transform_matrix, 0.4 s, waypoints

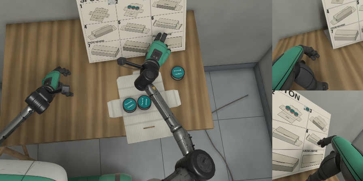R 642 -360 131, 49 -8 -87, 73 -50 46, 96, tips 15 -12 123, 23 106 124, 6 106 125, -10 40 67, -21 39 59. L 536 -12 79, 12 -38 -91, -98 -19 -5, 73, tips 15 -3 124, 24 -91 126, 6 -91 125, -10 -41 66, -21 -39 60. Base. Camera 63 -249 1241, 35 -2 -94, -7 -100 0
right matrix: 0.476 0.731 0.490 0.642 0.860 -0.504 -0.083 -0.360 0.186 0.461 -0.868 0.131; gripper: 0.096; thumb: 0.015 -0.012 0.123; index: 0.023 0.106 0.124; middle: 0.006 0.106 0.125; ring: -0.010 0.040 0.067; little: -0.021 0.039 0.059
left matrix: 0.156 -0.980 0.124 0.536 -0.903 -0.192 -0.385 -0.012 0.401 -0.051 -0.915 0.079; gripper: 0.073; thumb: 0.015 -0.003 0.124; index: 0.024 -0.091 0.126; middle: 0.006 -0.091 0.125; ring: -0.010 -0.041 0.066; little: -0.021 -0.039 0.060
base: 0.000 0.000 0.000

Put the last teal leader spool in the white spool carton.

right matrix: 0.779 0.450 0.436 0.620 0.489 -0.872 0.024 -0.402 0.391 0.195 -0.899 0.096; middle: 0.005 0.106 0.125; ring: -0.010 0.041 0.066
left matrix: 0.156 -0.980 0.123 0.536 -0.903 -0.192 -0.385 -0.012 0.401 -0.051 -0.915 0.079
base: 0.000 0.001 0.000
